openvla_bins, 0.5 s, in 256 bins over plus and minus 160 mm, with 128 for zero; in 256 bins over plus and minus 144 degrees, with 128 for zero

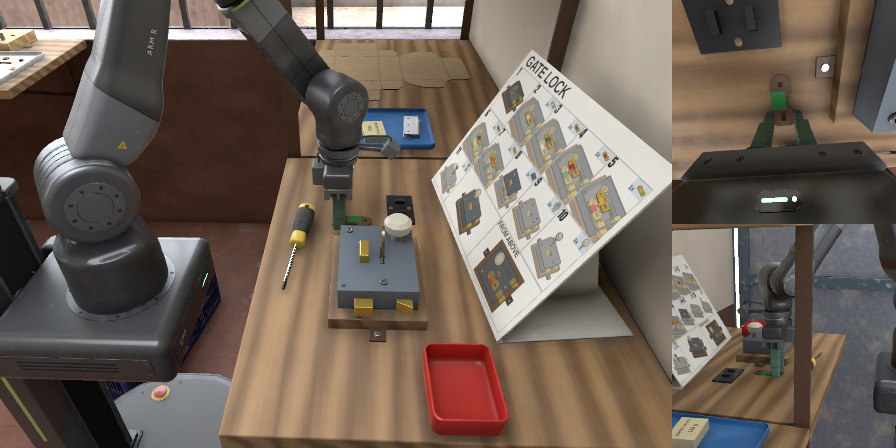R 6 -13 893, 1 80 60, -4 60 -80, 28. Camera 537, -1 -80 -60

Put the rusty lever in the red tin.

129 118 119 128 128 128 1
